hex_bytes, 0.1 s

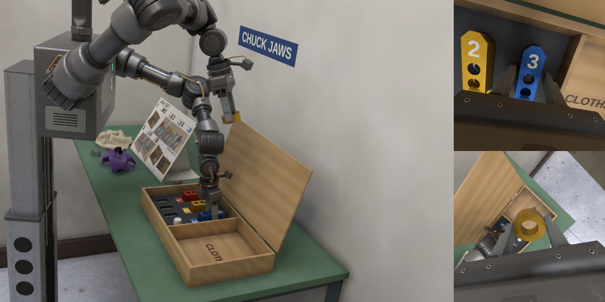R 54 372 1279, 34 94 -6, -17 0 -98, 53. L 43 821 1503, 17 98 7, 42 0 -91, 49. Base. Camera 880, 4 35 93, 99 -12 0

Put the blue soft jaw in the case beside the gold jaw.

8008008008008008009CB8167F87898008008008EC800800800
